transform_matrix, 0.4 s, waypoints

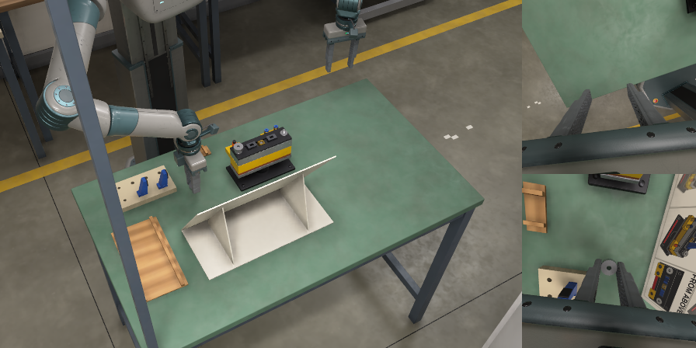R 502 -254 62, 1 0 -100, 98 -21 1, 29. L 490 373 187, 0 0 -100, -41 -91 0, 68. Base. Camera 1497 -880 1506, -48 43 -77, 65 76 2
right matrix: 0.211 0.977 0.006 0.502 0.977 -0.211 0.001 -0.254 0.002 0.005 -1.000 0.062; gripper: 0.029
left matrix: 0.914 -0.407 -0.002 0.490 -0.407 -0.914 -0.003 0.373 0.000 0.004 -1.000 0.187; gripper: 0.068
base: 0.000 0.000 0.000

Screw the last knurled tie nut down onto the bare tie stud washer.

right matrix: -0.259 0.966 0.000 0.513 0.966 0.259 0.001 -0.200 0.001 0.000 -1.000 0.146; gripper: 0.000
left matrix: 0.914 -0.407 -0.001 0.490 -0.407 -0.914 -0.004 0.373 0.001 0.004 -1.000 0.187
